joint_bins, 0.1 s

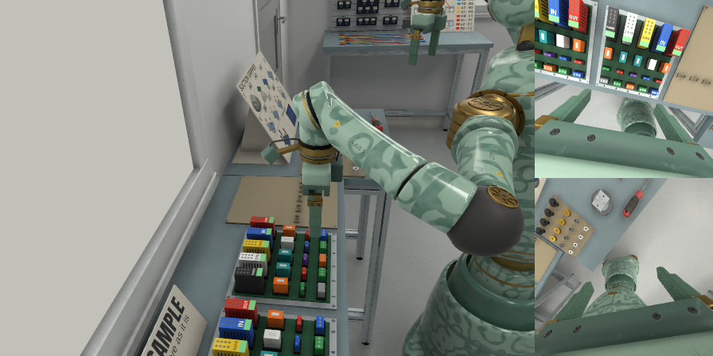R joints 142 35 -92 111 -94 120 -143, 393 -123 304, 0 0 -100, 0 -100 0, 110. L joints 104 116 -72 122 149 -134 94, 267 530 170, 1 1 -100, 60 -80 0, 110. Torso joints 235. Base. Camera -103 999 621, 62 -58 -53, -71 -70 -6

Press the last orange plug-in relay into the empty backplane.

done
